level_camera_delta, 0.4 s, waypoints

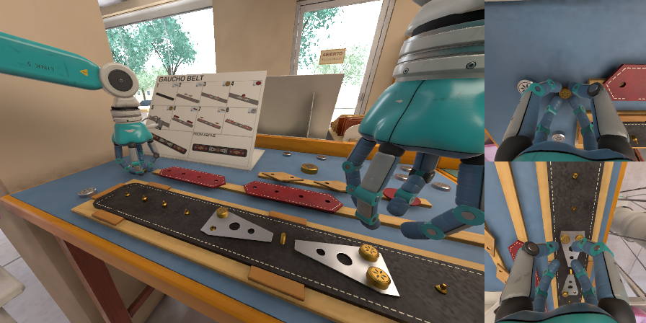R 153 116 139, 0 100 0, -92 0 -40, 31, tips 0 -22 124, 22 0 123, 0 22 123, -22 0 123. L -275 187 399, 0 100 0, 92 0 40, 19, tips 0 16 123, 17 0 123, 0 -16 123, -16 0 123. Base. Camera 1060, 0 38 92, 100 0 0

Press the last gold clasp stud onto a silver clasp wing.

R500500500500500500499t500500500i501500500m500500500r500500500 L499497501500500500481t500495498i494500499m500506498r506500499 B500500500
